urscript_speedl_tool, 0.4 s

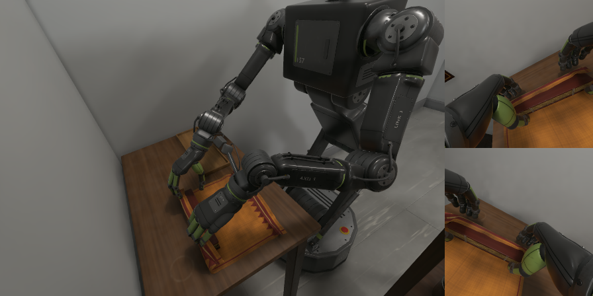R -170 483 441, -3 97 -25, -89 -14 -44, 55, tips 15 12 124, 21 82 125, 4 82 125, -13 82 122, -27 84 109. L -105 482 314, -22 97 12, 87 14 48, 55, tips 15 -12 124, 21 -82 126, 4 -82 125, -13 -82 122, -27 -84 109. Base. Camera 549, -8 60 80, 99 14 0

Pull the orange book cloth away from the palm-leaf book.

speedl(in_tool([0.003, -0.030, -0.012, -0.04, 0.01, 0.00]), a=5) # right
rq_move(110) # right
set_thumb([0.000, 0.000, 0.000]) # right
set_index([0.000, 0.000, 0.000]) # right
set_middle([0.000, 0.000, 0.000]) # right
set_ring([0.000, 0.000, 0.000]) # right
set_little([0.000, 0.000, 0.000]) # right
speedl(in_tool([0.002, 0.029, -0.011, 0.05, 0.01, 0.01]), a=5) # left
rq_move(108) # left
set_thumb([0.000, 0.000, 0.000]) # left
set_index([0.000, 0.000, 0.000]) # left
set_middle([0.000, 0.000, 0.000]) # left
set_ring([0.000, 0.000, 0.000]) # left
set_little([0.000, 0.000, 0.000]) # left
set_base([0.000, 0.000, 0.000])
